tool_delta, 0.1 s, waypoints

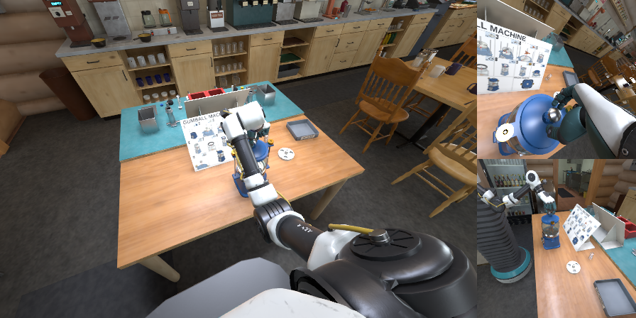R 64 518 570, 0 100 0, 35 0 94, 39, tips 15 20 124, 24 74 125, 6 74 125, -10 40 66, -21 39 59. Base. Head -25 48. Camera 838, 0 74 67, 100 0 0

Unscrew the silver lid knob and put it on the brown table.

R500499499500499499490t501503500i500499500m500499500r500500499l500500499 B500501500 E501500
